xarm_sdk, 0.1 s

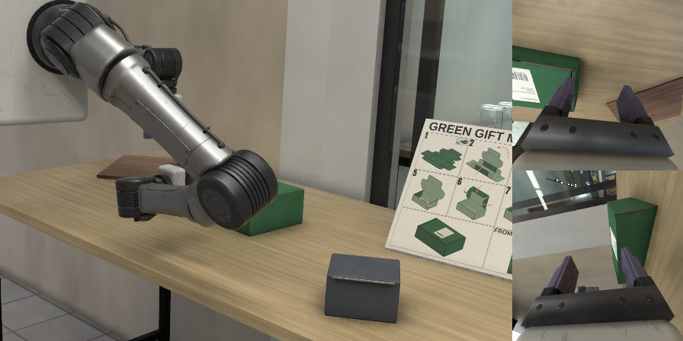R 333 -156 126, 98 20 -1, -1 -1 -100, 70. L 367 119 173, 0 0 -100, -19 98 0, 70. Base. Camera -422 -1490 532, 54 81 -24, 84 -54 4
right.set_servo_cartesian([333.2, -155.5, 126.1, -90.4, -0.3, -78.4])
right.set_gripper_position(636)
left.set_servo_cartesian([367.0, 118.6, 173.4, 179.9, -0.1, -169.0])
left.set_gripper_position(630)
base.move(0.0, 0.0, 0.0)

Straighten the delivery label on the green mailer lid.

finish()
